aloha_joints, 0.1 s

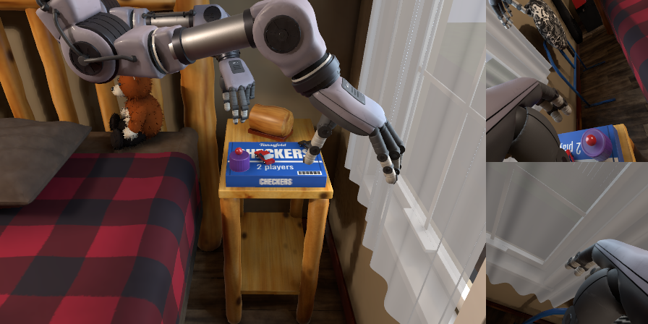R joints 20 -4 85 -5 -69 0, 598 -239 316, 0 0 -100, 100 0 0, 96, tips 15 -12 123, 26 105 124, 5 106 125, -16 106 122, -40 102 103. L joints -19 -8 113 24 -74 -61, 318 146 197, 1 0 -100, -58 82 0, 70, tips 15 -5 124, 24 -89 125, 5 -89 125, -11 -40 66, -27 -38 59. Torso joints 653. Base. Camera 548 -737 618, -19 82 -54, 98 22 -1
[-0.327, -0.142, 1.972, 0.423, -1.299, -1.069, 0.73, 0.015, -0.005, 0.124, 0.024, -0.089, 0.125, 0.005, -0.089, 0.125, -0.011, -0.040, 0.066, -0.027, -0.038, 0.059, 0.357, -0.078, 1.492, -0.080, -1.203, 0.007, 1.00, 0.015, -0.012, 0.123, 0.026, 0.105, 0.124, 0.005, 0.106, 0.125, -0.016, 0.106, 0.122, -0.040, 0.102, 0.103, 0.653, 0.000, 0.000, 0.000]

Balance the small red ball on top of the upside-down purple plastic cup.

done
